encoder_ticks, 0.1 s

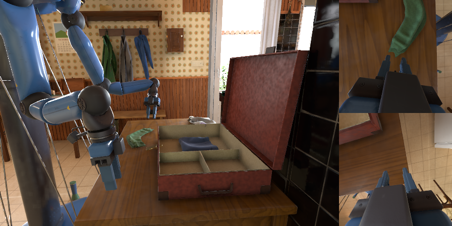R joints 36 -1 105 4 -99 -33, 384 -423 88, 11 0 -99, -5 -100 0, 40. L joints 21 12 83 22 -110 -119, 460 274 76, -11 -43 -90, -97 23 1, 30. Torso joints 706. Base. Camera 518 -887 388, 5 97 -24, 100 -6 -2
2463,2036,3248,2090,919,1677,40,2285,2186,2996,2303,800,690,30,706,0,0,2048

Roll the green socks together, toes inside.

2477,2043,3227,2091,932,1662,40,2275,2210,2930,2319,785,632,30,706,0,0,2048
